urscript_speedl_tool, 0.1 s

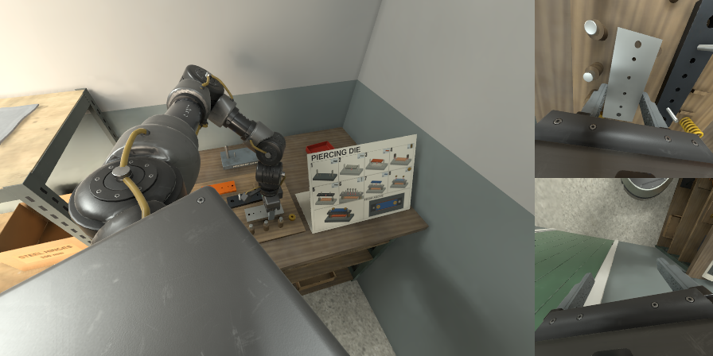R 574 365 -61, 0 100 0, -62 0 78, 110. L 5 671 445, -1 100 1, -26 -1 97, 56. Base. Head 52 48. Camera 723, 0 74 67, 100 0 0

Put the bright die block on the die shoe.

speedl(in_tool([0.000, 0.000, 0.000, 0.00, 0.00, 0.00]), a=5) # right
rq_move(0) # right
speedl(in_tool([0.006, -0.003, -0.129, 0.00, 0.00, 0.00]), a=5) # left
rq_move(152) # left
set_base([0.000, 0.000, 0.00])
set_head([0.00, 0.00])
